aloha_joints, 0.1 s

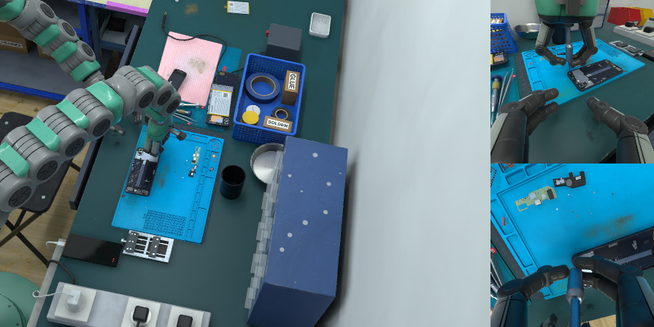R joints -35 23 2 8 -1 26 166, 683 192 38, 0 0 -100, -69 -72 0, 5, tips 0 -12 129, 12 9 130, -12 11 131. L joints 17 15 30 26 21 14 -43, 611 279 51, 47 -72 -52, -84 -54 0, 40, tips 0 29 145, 12 -28 146, -12 -28 147. Camera 455 -762 1531, 26 48 -84, 95 -29 13
[0.297, 0.261, 0.519, 0.460, 0.366, 0.253, -0.752, 0.32, 0.000, 0.029, 0.145, 0.012, -0.028, 0.146, -0.012, -0.028, 0.147, -0.610, 0.400, 0.030, 0.140, -0.016, 0.460, 2.894, 0.04, 0.000, -0.012, 0.129, 0.012, 0.009, 0.130, -0.012, 0.011, 0.131]

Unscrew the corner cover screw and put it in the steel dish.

[0.296, 0.261, 0.519, 0.460, 0.367, 0.253, -0.752, 0.32, 0.000, 0.029, 0.145, 0.012, -0.028, 0.146, -0.012, -0.028, 0.147, -0.610, 0.402, 0.030, 0.141, -0.016, 0.458, 2.894, 0.14, 0.000, -0.017, 0.130, 0.012, 0.018, 0.130, -0.012, 0.017, 0.130]
